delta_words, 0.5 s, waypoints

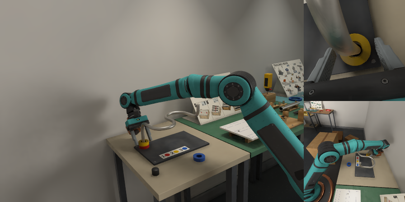R -83 457 999, 27 84 -47, -87 0 -49, 68. Camera 501, -2 25 97, 100 9 0

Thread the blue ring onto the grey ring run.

R left 16 up 133 away 32 tipaway 23 tipleft 13
